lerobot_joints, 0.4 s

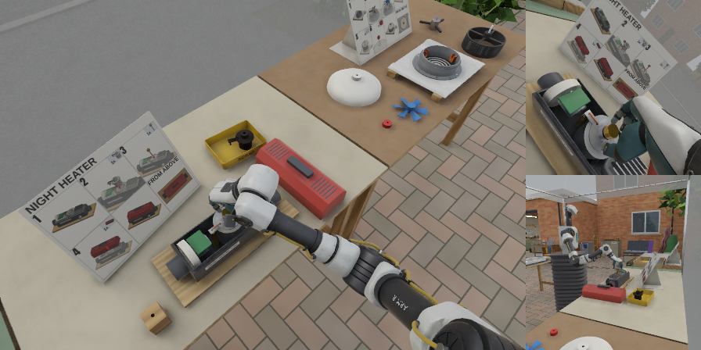R joints 20 34 99 29 -80 10, 523 -420 138, -1 -1 -100, 100 -10 -1, 21, tips 15 21 125, 15 72 125, 7 43 74, -10 40 66, -21 38 59. Torso joints 358. Base. Camera 239 -42 931, 25 -54 -80, -92 -40 -1
{"j1.pos": 20.2, "j2.pos": 34.2, "j3.pos": 98.9, "j4.pos": 28.9, "j5.pos": -80.0, "j6.pos": 9.9, "grip.pos": 22, "thumb_x.pos": 15.2, "thumb_y.pos": 21.4, "thumb_z.pos": 124.5, "index_x.pos": 15.1, "index_y.pos": 72.4, "index_z.pos": 125.4, "middle_x.pos": 6.6, "middle_y.pos": 43.1, "middle_z.pos": 73.6, "ring_x.pos": -9.5, "ring_y.pos": 40.1, "ring_z.pos": 65.6, "little_x.pos": -20.8, "little_y.pos": 38.4, "little_z.pos": 58.5, "t1.pos": 357.9, "forward.pos": 0.0, "left.pos": 0.0, "turn_left.pos": 0.0}

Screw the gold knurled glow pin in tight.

{"j1.pos": 29.7, "j2.pos": 40.8, "j3.pos": 83.8, "j4.pos": 63.6, "j5.pos": -85.7, "j6.pos": -40.3, "grip.pos": 22, "thumb_x.pos": 15.8, "thumb_y.pos": 20.9, "thumb_z.pos": 124.5, "index_x.pos": 15.6, "index_y.pos": 72.8, "index_z.pos": 125.3, "middle_x.pos": 6.6, "middle_y.pos": 43.3, "middle_z.pos": 73.5, "ring_x.pos": -9.6, "ring_y.pos": 40.2, "ring_z.pos": 65.6, "little_x.pos": -20.8, "little_y.pos": 38.6, "little_z.pos": 59.3, "t1.pos": 357.9, "forward.pos": 0.1, "left.pos": 0.0, "turn_left.pos": 0.0}
